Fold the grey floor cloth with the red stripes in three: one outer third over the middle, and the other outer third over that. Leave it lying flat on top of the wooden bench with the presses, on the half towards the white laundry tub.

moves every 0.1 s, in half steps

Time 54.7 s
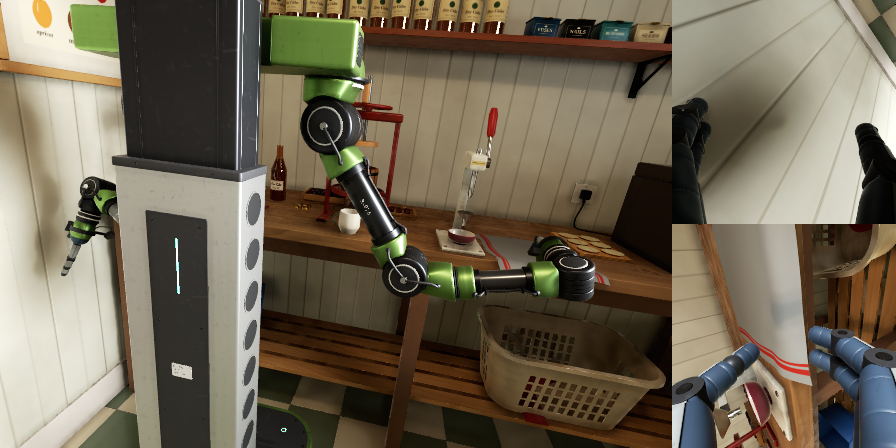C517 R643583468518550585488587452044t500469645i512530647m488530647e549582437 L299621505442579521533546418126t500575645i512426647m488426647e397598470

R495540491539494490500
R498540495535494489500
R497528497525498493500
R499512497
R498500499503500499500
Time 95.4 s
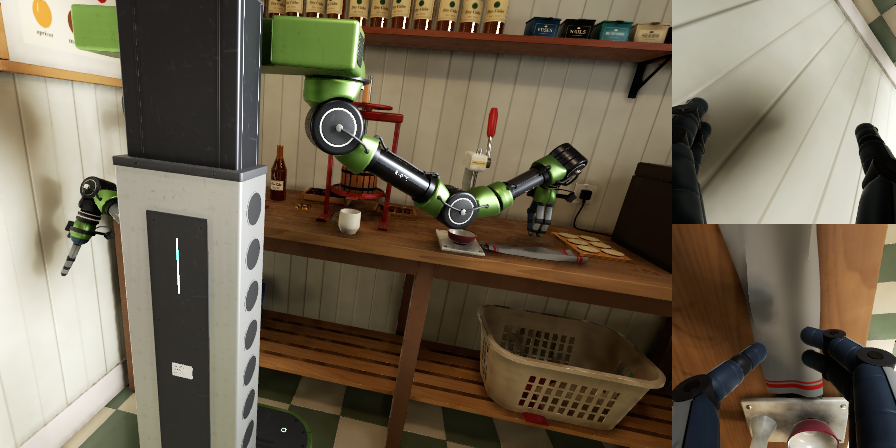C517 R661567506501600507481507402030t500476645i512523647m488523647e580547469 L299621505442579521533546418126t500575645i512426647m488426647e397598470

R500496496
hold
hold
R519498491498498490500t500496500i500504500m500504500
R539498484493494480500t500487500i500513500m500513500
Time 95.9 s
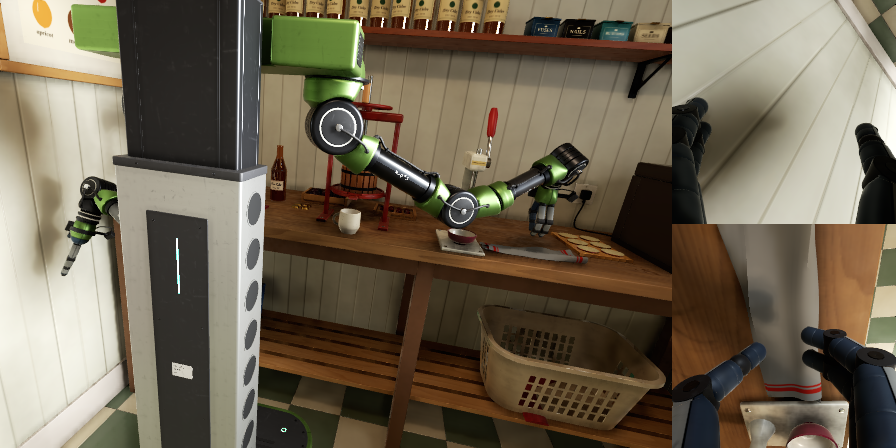C517 R664567505504600506482506402034t500474645i512525647m488525647e580547469 L299621505442579521533546418126t500575645i512426647m488426647e397598470

R554498481489492474500t500480500i500521500m500521500
R557500483488492471500t500481500i500519500m500519500
R558498486488492471500t500488500
R556498487488492471500
R555502488489492474500
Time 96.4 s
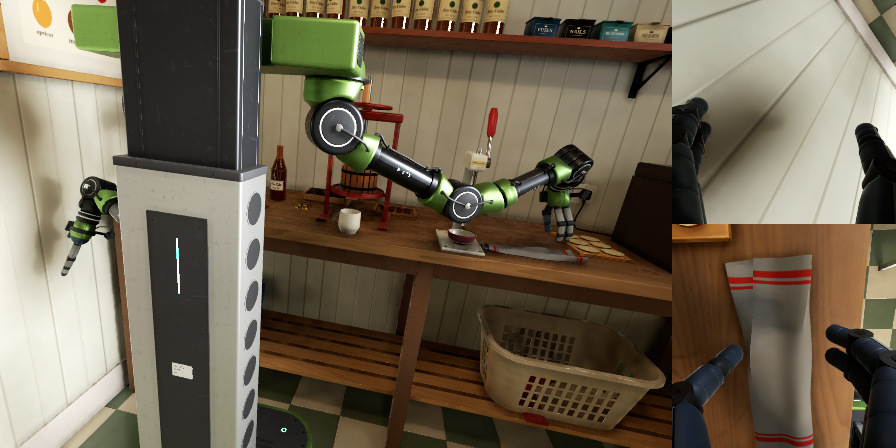C517 R678567501525597498490500401075t500453646i512545647m488545647e582543469 L299621505442579521533546418126t500575645i512426647m488426647e397598470

R555506488489494474500
R555512488491494475500
R554518490491494475500
R551522491490494476500
R548524494490494478500
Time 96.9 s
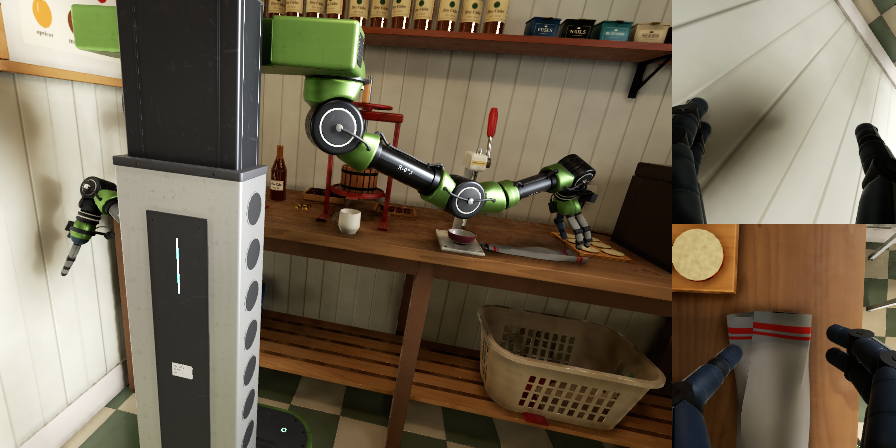C517 R691572499543590492494494400075t500453646i512546647m488546647e583540469 L299621505442579521533546418126t500575645i512426647m488426647e397598470

R532516496494496484500
hold
hold
hold
R498502506500500496500t500496500i500505500m500504500
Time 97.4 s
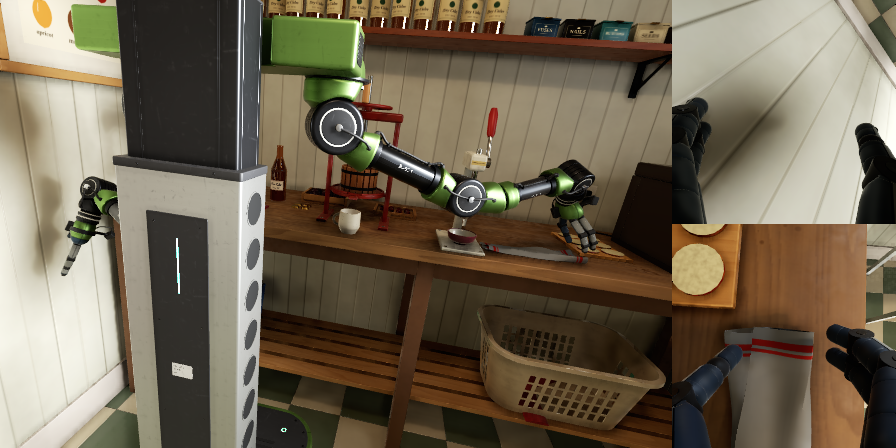C517 R694573499548588491495492400076t500453646i512546647m488546647e584539470 L299621505442579521533546418126t500575645i512426647m488426647e397598470

R496508514501502492500t500495500m500505500
R497514518
R498516519
R499518517i500501500
R501520518
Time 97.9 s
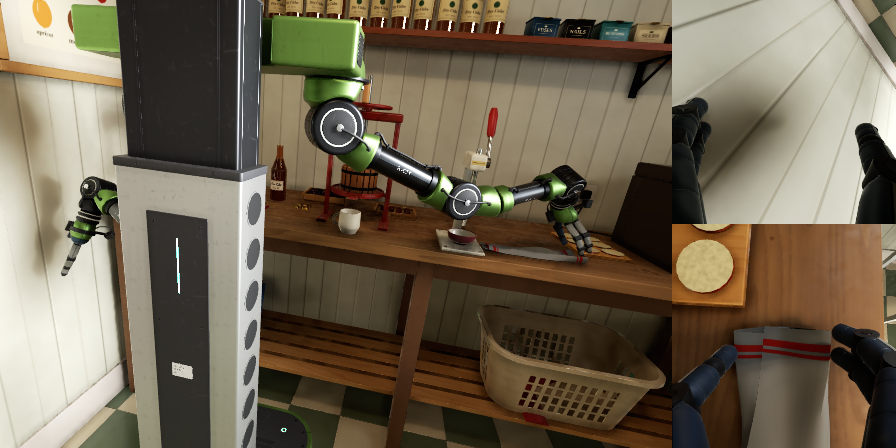C517 R695577503550586491494493400085t500448646i512550647m488550647e582542471 L299621505442579521533546418126t500575645i512426647m488426647e397598470

R501522518
R501520518
R501520518
R499522517
R499524513
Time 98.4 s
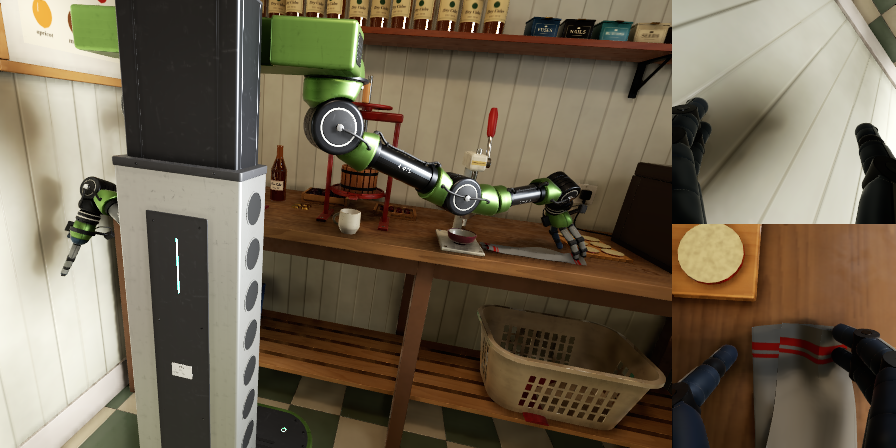C517 R695582507550586490494492400085t500448646i512550647m488551647e583540474 L299622505442579521533546418126t500575645i512426647m488426647e397598470

R501512509
R498504504
hold
R498492499
R498480499
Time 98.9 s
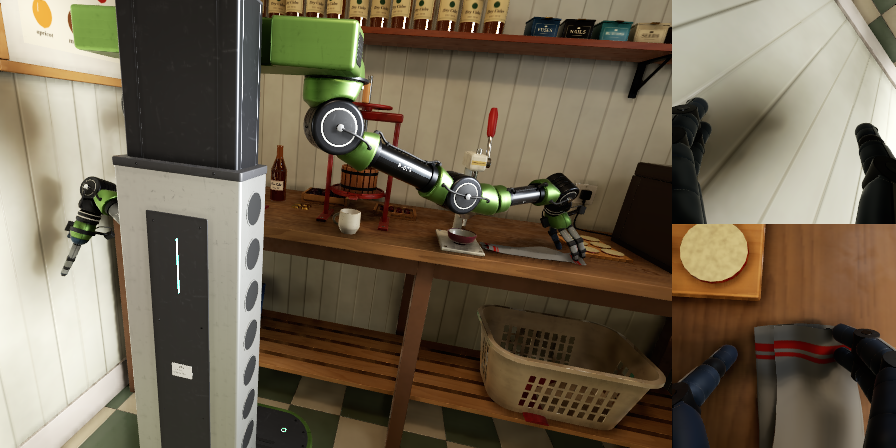C517 R695583508550586490494492400086t500448646i512550647m488552646e583539474 L299622505442579521533546418126t500575645i512426647m488426647e397598470

R498458495m500497501
R498442490m500498500
R495452491
R495474496m500501500
R496492498m500501500
